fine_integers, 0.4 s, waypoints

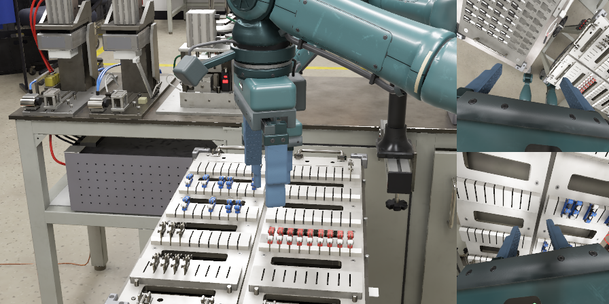R 401 -359 871, 0 0 -100, 100 8 0, 50. L 530 174 1118, 0 0 -100, 0 -100 0, 110. Base. Camera 681 889 1432, -14 -92 -37, -99 16 -2
40105,-35853,87131,21304,23080,3,5010,53047,17414,111816,31408,4,-4,11000,0,0,0

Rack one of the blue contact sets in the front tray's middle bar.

39566,-42165,86360,9598,29899,9,5010,53043,17410,111822,31414,4,-1,11000,-6,-7,0
